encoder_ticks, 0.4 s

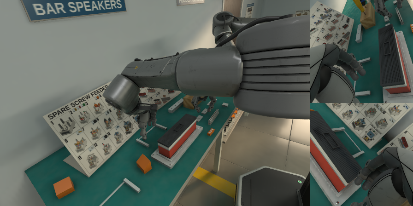R joints 97 28 -103 130 43 -79 124, 488 82 126, 0 1 -100, 98 19 0, 31, tips 15 27 134, 26 74 136, 7 74 135, -11 43 72. L joints 88 78 -93 91 138 -56 -65, 634 364 178, -1 0 -100, -21 98 0, 65, tips 12 -11 134, 26 -91 136, 7 -91 135, -11 -43 71. Torso joints 649. Base. Camera 354 772 565, 44 -75 -49, -89 -45 -11
3155,2368,871,3531,2538,1150,3458,31,15,27,134,26,74,136,7,74,135,-11,43,72,3044,2936,990,3080,3617,1410,1313,65,12,-11,134,26,-91,136,7,-91,135,-11,-43,71,649,0,0,2048

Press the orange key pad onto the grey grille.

3135,2290,888,3516,2602,1025,3606,30,15,28,134,26,73,136,7,73,135,-11,43,72,3044,2935,990,3080,3616,1411,1314,65,12,-10,134,26,-91,136,7,-92,135,-11,-43,70,649,0,0,2048
